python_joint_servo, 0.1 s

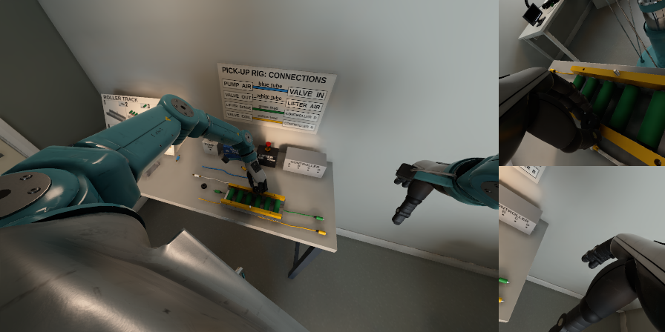R joints 70 31 -57 122 44 -108 68, 459 -115 346, 0 0 -100, 100 0 0, 96, tips 15 -12 123, 21 106 124, 4 106 125. L joints 83 37 -128 58 -25 55 66, 466 265 72, 0 0 -100, 20 98 0, 24, tips 17 -26 125, 24 -65 125, 7 -66 126. Torso joints 411. Base. Head 35 47. Camera 103 46 667, 56 39 -73, 57 -82 0
right.servo_j([1.223, 0.536, -0.997, 2.122, 0.761, -1.879, 1.184])
right.gripper.move(0.096)
right.move_thumb(0.015, -0.012, 0.123)
right.move_index(0.021, 0.106, 0.124)
right.move_middle(0.004, 0.106, 0.125)
left.servo_j([1.442, 0.640, -2.230, 1.016, -0.430, 0.953, 1.149])
left.gripper.move(0.024)
left.move_thumb(0.017, -0.026, 0.125)
left.move_index(0.024, -0.065, 0.125)
left.move_middle(0.007, -0.066, 0.126)
torso.move(0.411)
base.move(0.000, 0.000, 0.000)
head.move(0.613, 0.821)

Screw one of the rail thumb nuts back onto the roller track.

right.servo_j([1.223, 0.536, -0.997, 2.123, 0.761, -1.879, 1.185])
left.servo_j([1.488, 0.796, -2.241, 1.304, -0.468, 0.562, 1.520])
left.gripper.move(0.033)
left.move_thumb(0.016, -0.021, 0.125)
left.move_index(0.024, -0.072, 0.125)
left.move_middle(0.007, -0.071, 0.126)
